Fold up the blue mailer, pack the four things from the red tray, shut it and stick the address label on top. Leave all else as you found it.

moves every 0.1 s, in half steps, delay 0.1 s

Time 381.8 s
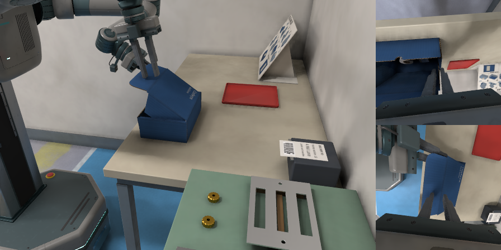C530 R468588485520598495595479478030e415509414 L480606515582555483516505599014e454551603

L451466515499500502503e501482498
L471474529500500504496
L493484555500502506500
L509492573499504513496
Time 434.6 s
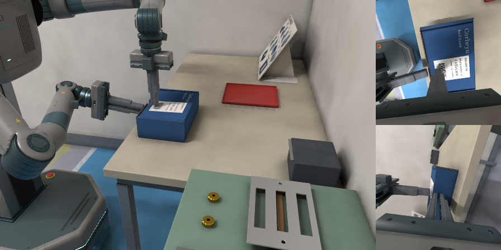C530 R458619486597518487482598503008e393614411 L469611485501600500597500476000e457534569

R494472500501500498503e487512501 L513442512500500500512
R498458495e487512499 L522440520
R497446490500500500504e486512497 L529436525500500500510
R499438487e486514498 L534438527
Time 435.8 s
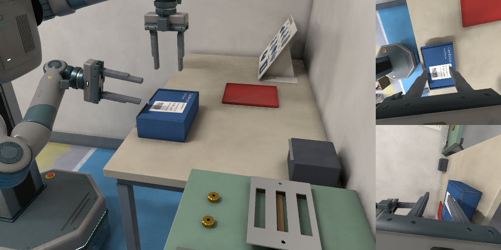C530 R463593465598518487483598503073e385604392 L483585495501600500597499476082e455521576

R526460403500500500517 L523470518500500500514
R529466406 L523472518
R532470405499500497516e442436425 L520474519501500498513
R535478404 L519478518
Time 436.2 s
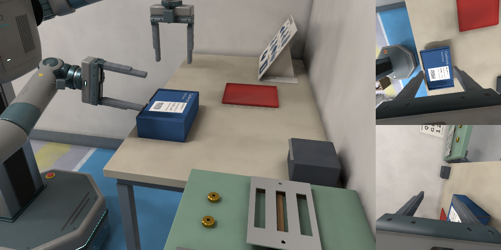C530 R468587448598518487482598503107e375593377 L487580498500600500597500476109e455520577

R535484408 L517484518
R524490436500500500500 L512490513
hold
R503496493
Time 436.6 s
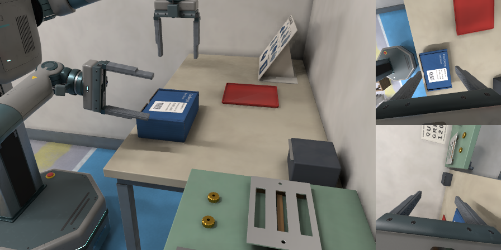C530 R474584433598517487483599502110e367586369 L490577501501600500597499476110e454519578

L499498504
hold
hold
hold
R498498506
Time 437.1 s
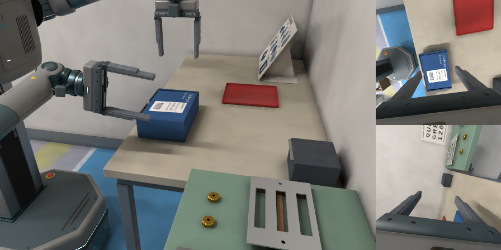C530 R474584433598517487483599502110e367586369 L490577501501600500597499476110e454519578

L499498502
hold
hold
hold
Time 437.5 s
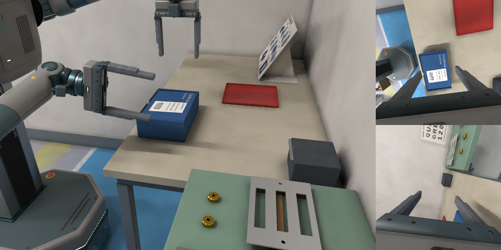C530 R474584433598517487483599502110e367586369 L490577501501600500597499476110e454519578

hold
hold
hold
hold
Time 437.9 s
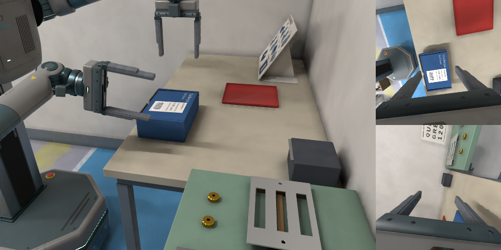C530 R474584433598517487483599502110e367586369 L490577501501600500597499476110e454519578

hold
hold
hold
hold
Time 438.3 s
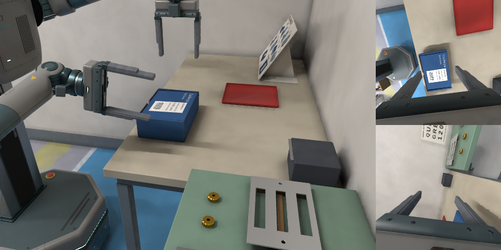C530 R474584433598517487483599502110e367586369 L490577501501600500597499476110e454519578

done
